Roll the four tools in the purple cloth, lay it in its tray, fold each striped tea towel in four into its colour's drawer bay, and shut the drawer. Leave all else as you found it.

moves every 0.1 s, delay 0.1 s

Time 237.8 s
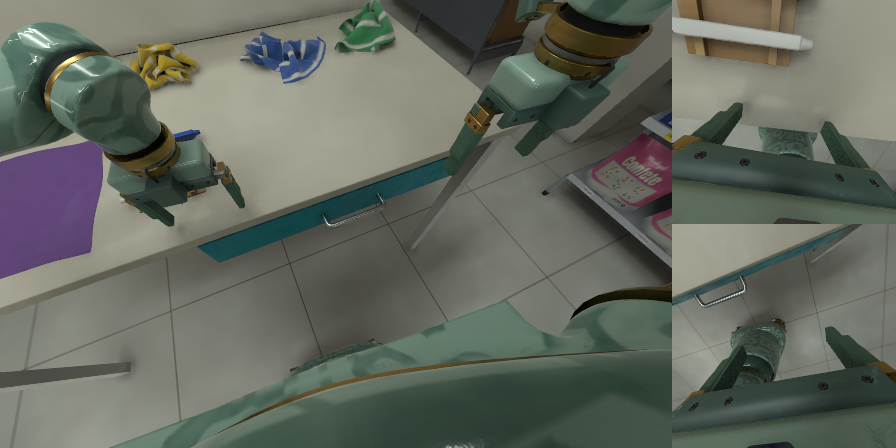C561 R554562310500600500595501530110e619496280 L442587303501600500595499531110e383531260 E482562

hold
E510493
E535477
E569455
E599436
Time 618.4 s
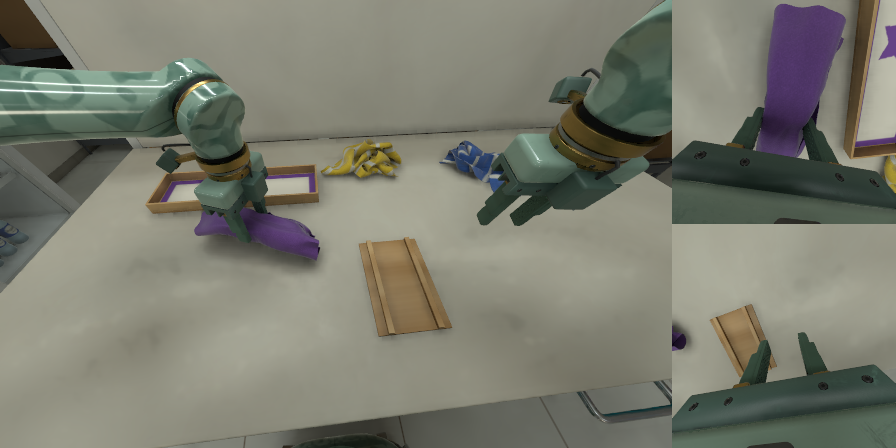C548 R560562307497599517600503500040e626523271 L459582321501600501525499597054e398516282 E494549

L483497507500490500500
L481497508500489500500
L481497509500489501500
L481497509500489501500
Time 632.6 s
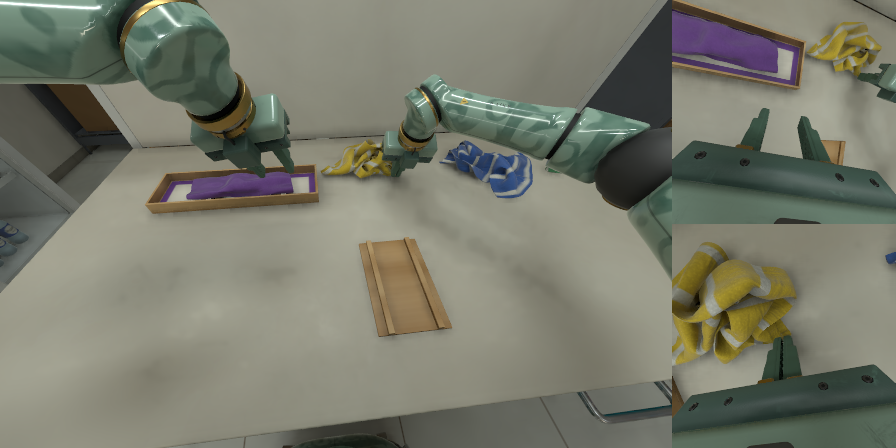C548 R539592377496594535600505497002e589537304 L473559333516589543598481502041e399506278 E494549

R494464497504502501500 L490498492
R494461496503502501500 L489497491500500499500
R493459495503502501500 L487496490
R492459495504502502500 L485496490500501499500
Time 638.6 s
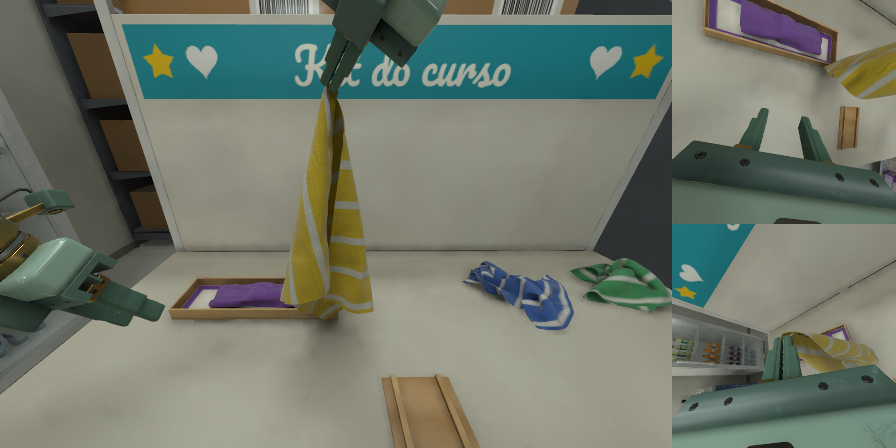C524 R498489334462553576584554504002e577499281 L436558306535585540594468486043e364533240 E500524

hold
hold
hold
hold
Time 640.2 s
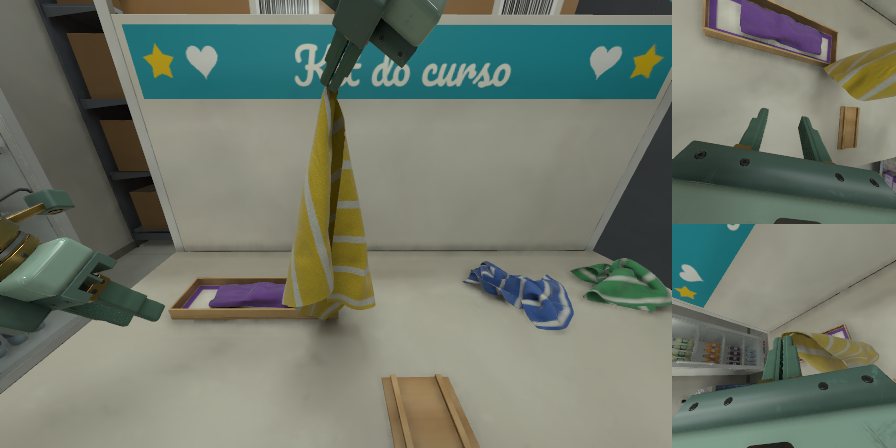C524 R498489334462553576584554504002e577499281 L436558306535585540594468486043e364533240 E500524

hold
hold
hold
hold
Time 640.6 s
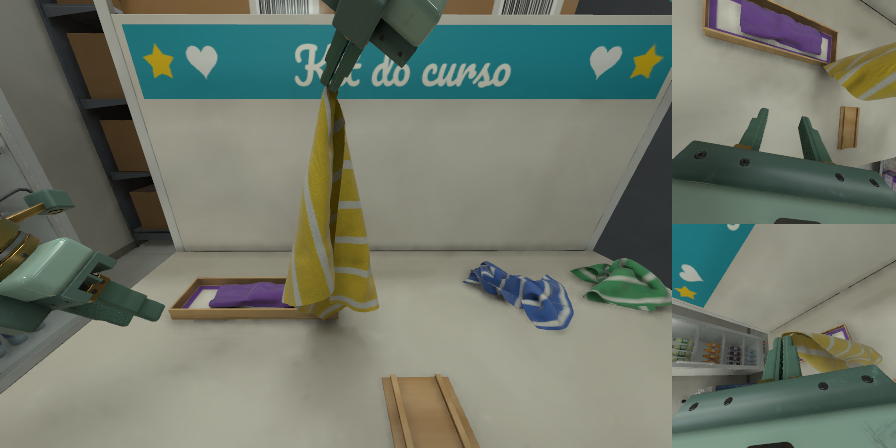C524 R498489334462553576584554504002e577499281 L436558306535585540594468486043e364533240 E500524

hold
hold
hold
R500499499 L501500500500499499500
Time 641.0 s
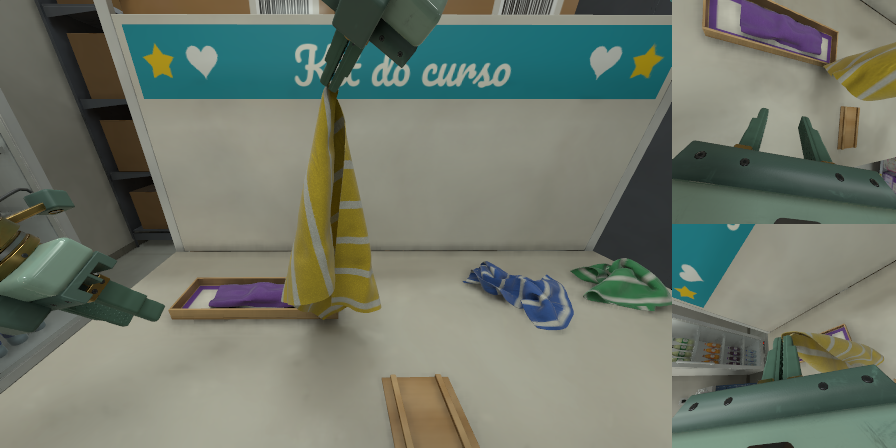C524 R498489334462553576584554504002e577499281 L436558306535585540594468486043e364533240 E500524

R500499498 L502500500499497497504
R500498498500501500500 L502499500498495496500
R500498498500502500500 L503499500498495495497
R500498497500503500500 L504499500498494494500
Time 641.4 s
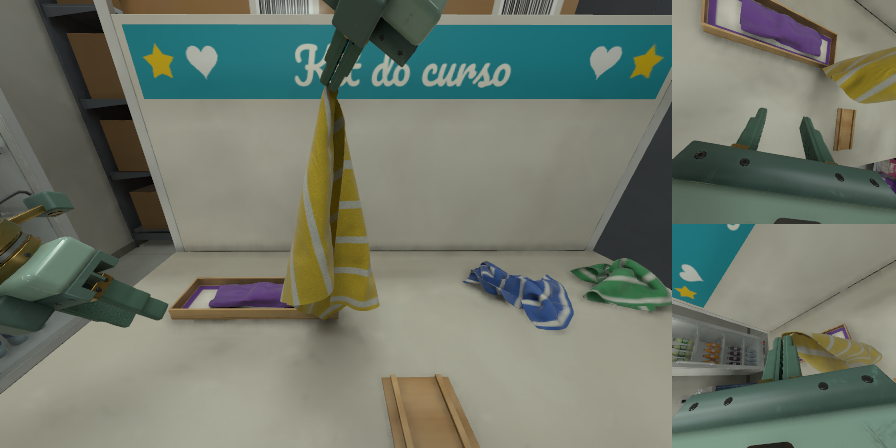C524 R498488334463553576584554503002e577498280 L437558307536584540593464491045e364533240 E500524

R500499497500503500500 L504499500497493493500
R501498498500502500500 L505499500497492492500
R501497498500503500500 L506499501497492492500
R501497498500503500500 L506499501496492491500
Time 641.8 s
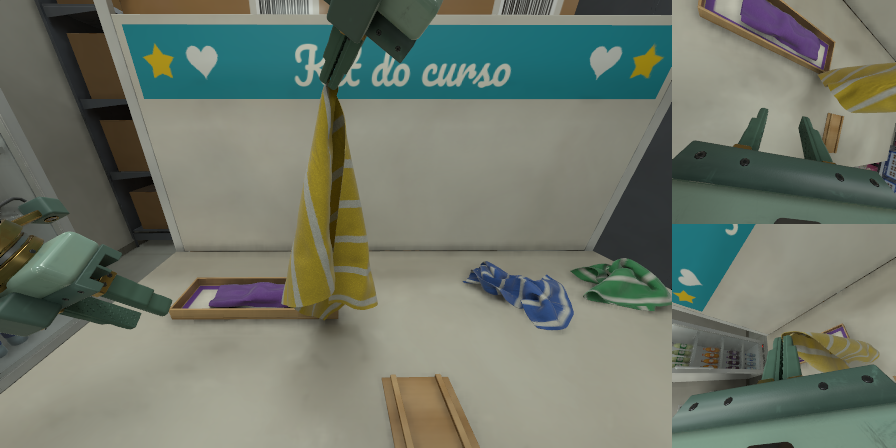C524 R498488333466553577584554500002e576497280 L439558307540582540590455501044e364534240 E500524

R500498497500503500500 L505499502495491490500
R500498497500504500500 L505499501495490490500
R500497497500504500500 L506499501495490490504
R500497497500504500500 L507498501494490489500
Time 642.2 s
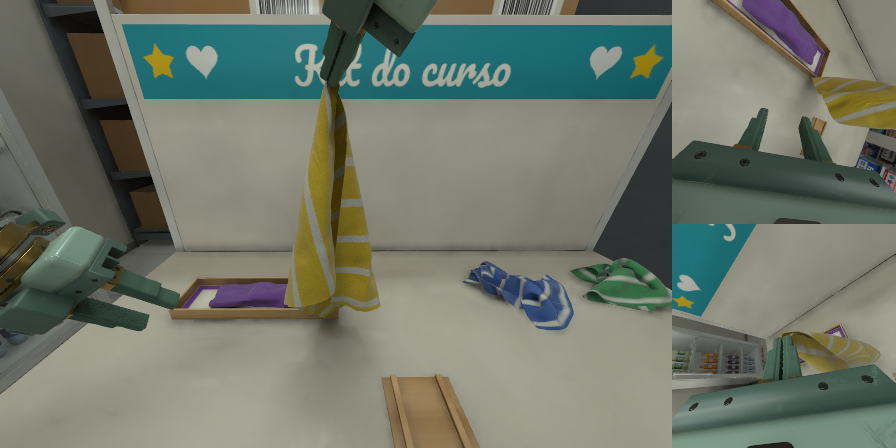C524 R498487332470554579584554496002e575495278 L441558308546579540582444516044e364535240 E500524

R500497497500504500500 L507499501493490488500
R500497497500504500500 L507499502493490488497
R500497496500504500500 L507499502493490488500
R501497496500505500500 L508498502493490488500
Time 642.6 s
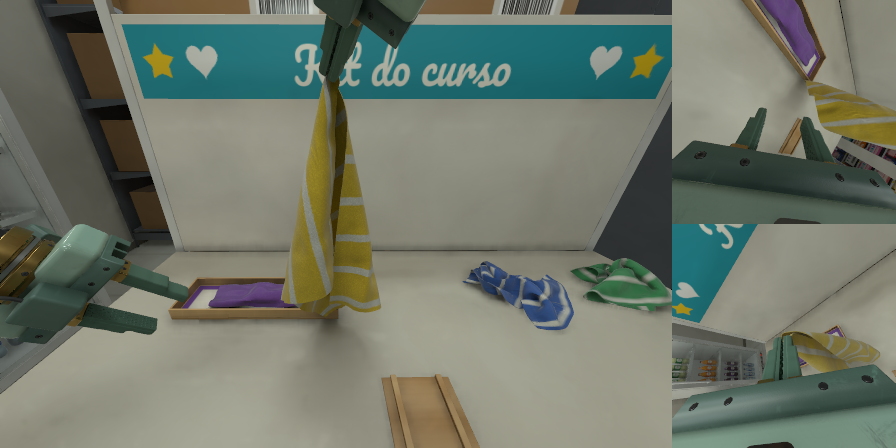C524 R498486331475554580584554490002e573492276 L444557309554574540565433535045e363536240 E500524

R501497497500505500500 L508499502492490487500
R500497497500505500500 L508499502491490487500
R500497497500504500500 L508499501491490487500e501500499
R501497497500504500500 L508498501491490488500e501498498
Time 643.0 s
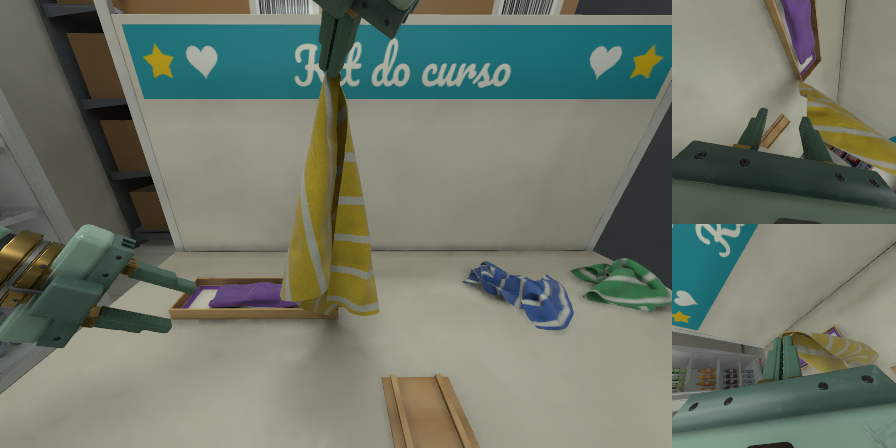C524 R498485330480554582583554485002e571490275 L447557310560569540548429551045e363537240 E500524

R501497496500505500500 L509498501490491487505
R500497497500505500500 L509499502489491487500
R500496497500505500500 L508499503489491487500
R501496497500505500500 L508498502489492488500
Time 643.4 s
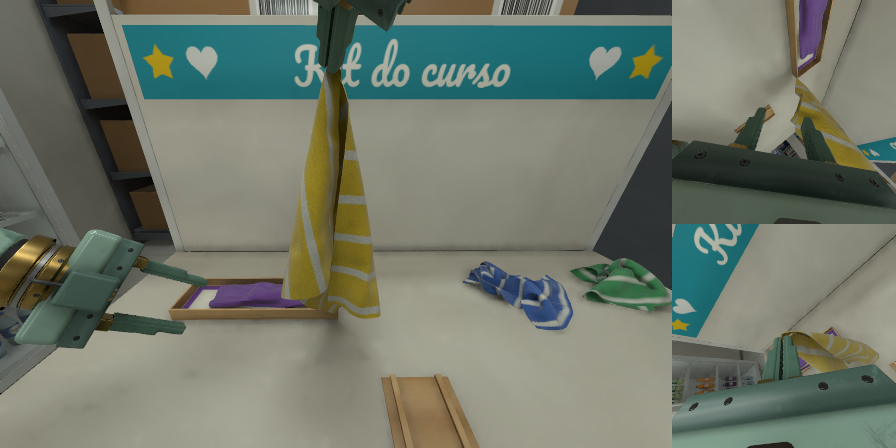C524 R498484329486554583582554479002e568488272 L452557311568563539524431569050e364537240 E500524

R500497496500505500500 L508499501489492488500
R499498496500505500500 L508499502489492488500
R500497497500504500500 L508500502489493488503
R501496497500504500500 L508499501489494489500
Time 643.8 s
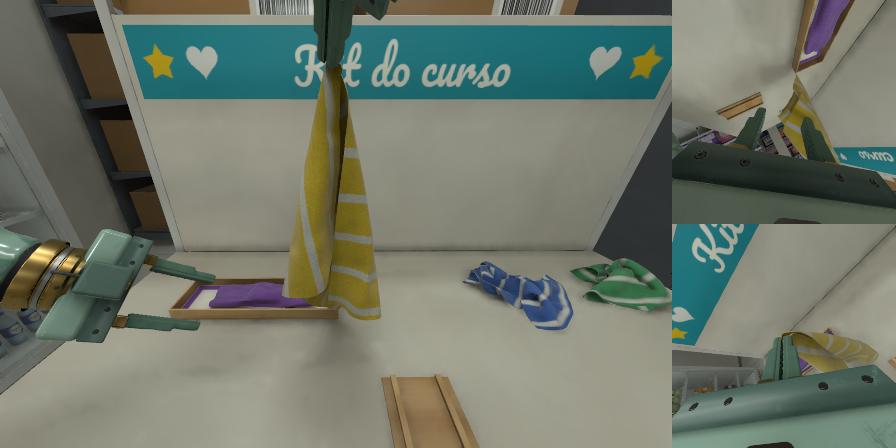C524 R498483328492554584580554473002e565486270 L455557312574556537503442581050e364538242 E500524

R501497497500504500500 L508499501489494489495
R500497496501505500500 L507498501489494490500
R500497497501504500500 L506499501489494490500
R500497497500504500500 L506499501489495490500
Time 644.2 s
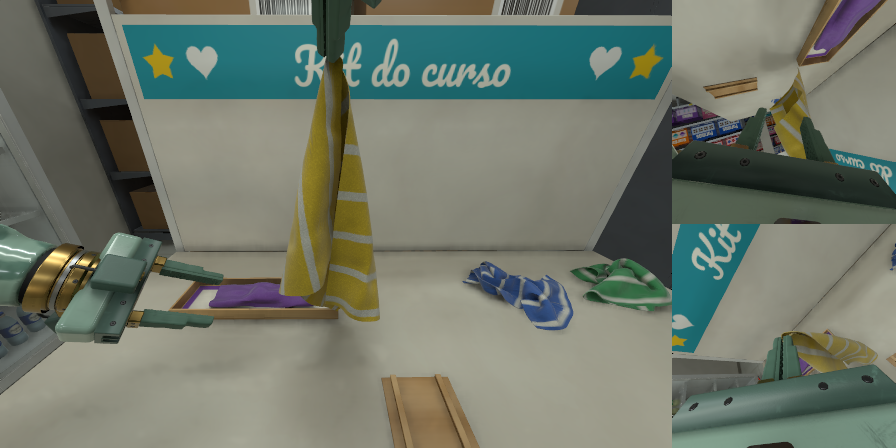C524 R498482327497554584578554469002e563484268 L458557313578551535490455589048e364539243 E500524

R501497497500504501500 L507500501489496491500
R500497497501504500500 L506499501490496492500
R501497498501503500500 L506499501491496492500
R500498498500503500500 L505499500491497492504
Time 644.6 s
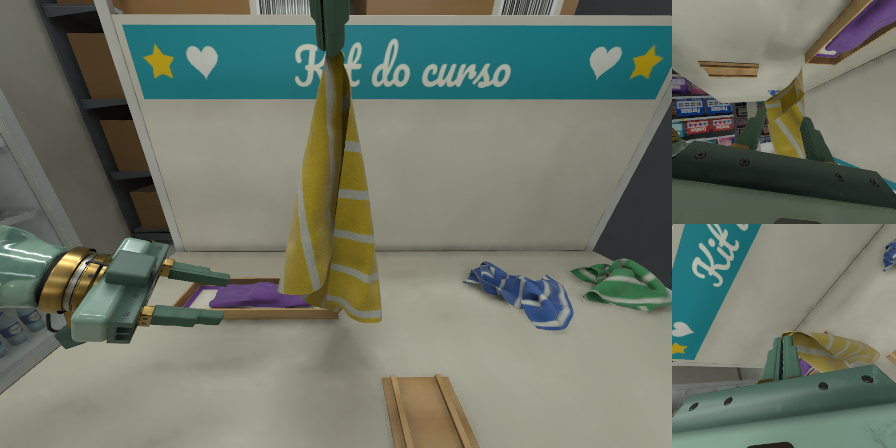C524 R498481326502553585576554464002e560483266 L461556313583545533477474594048e364539244 E500524

R500498498500503500500 L505500501491497493500
R500498498501503500500 L504499501492497494497
R500498498 L504499501493498495500
R500498498500502500500 L503499501494499495500
